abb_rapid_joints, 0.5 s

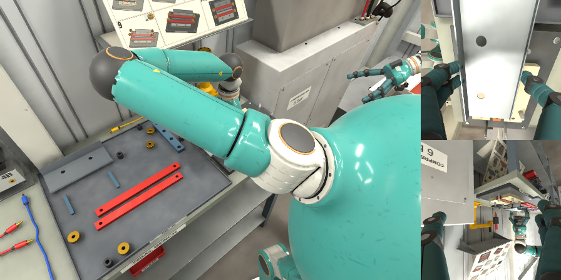R joints 13 58 27 119 110 -80 -138, 398 -284 153, 26 79 -56, -95 31 0, 126, tips 0 -75 146, 12 74 147, -12 74 147. L joints 118 81 -99 131 -83 70 94, 378 212 98, -3 -2 -100, 92 38 -4, 81, tips 0 51 146, 12 -47 147, -12 -47 147. Torso joints 415. Base. Camera -146 431 683, 64 -20 -74, -29 -96 0
T_ROB_R: MoveAbsJ [13.2,58.4,26.9,119.3,110.2,-80.2,-137.8], vmax, fine, tool0;
T_ROB_R: g_MoveTo 126.1;
T_ROB_R: Set_thumb [0.0,-74.9,145.6];
T_ROB_R: Set_index [11.5,73.7,146.7];
T_ROB_R: Set_middle [-11.5,73.7,146.7];
T_ROB_L: MoveAbsJ [118.2,81.4,-99.1,131.4,-82.8,69.7,93.9], vmax, fine, tool0;
T_ROB_L: g_MoveTo 80.7;
T_ROB_L: Set_thumb [0.0,50.9,145.7];
T_ROB_L: Set_index [11.5,-46.8,146.7];
T_ROB_L: Set_middle [-11.5,-46.9,146.6];
Set_torso [415.1];
Set_base [0.0,0.0,0.0];

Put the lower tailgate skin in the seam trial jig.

T_ROB_R: MoveAbsJ [13.4,58.8,27.7,119.6,110.7,-80.2,-137.3], vmax, fine, tool0;
T_ROB_R: Set_index [11.5,73.6,146.8];
T_ROB_R: Set_middle [-11.5,73.6,146.8];
T_ROB_L: MoveAbsJ [121.3,78.1,-100.1,131.0,-81.6,69.2,96.9], vmax, fine, tool0;
T_ROB_L: g_MoveTo 65.7;
T_ROB_L: Set_thumb [0.0,32.3,144.6];
T_ROB_L: Set_index [11.5,-33.3,145.9];
T_ROB_L: Set_middle [-11.5,-33.4,145.8];
Set_torso [410.9];
